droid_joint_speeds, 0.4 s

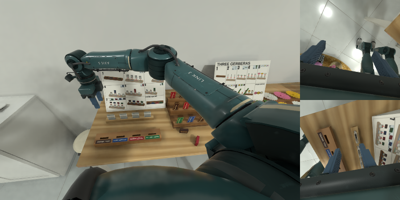R joints 97 1 -99 57 -79 87 -12, 547 16 191, 0 0 -100, 92 -39 0, 44. L joints 83 85 -74 120 94 -98 36, 352 378 213, 0 0 -100, 0 -100 0, 110. Torso joints 382. Base. Head -28 42. Camera 103 -39 537, 65 -35 -67, -47 -88 0

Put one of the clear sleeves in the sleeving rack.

[-0.13, 0.05, -0.07, 0.03, -0.08, -0.13, -0.02, 0.73, 0.00, 0.00, 0.00, 0.00, 0.00, 0.00, 0.00, 0.00, 0.000, 0.000, 0.000, 0.000, 0.00, 0.00]
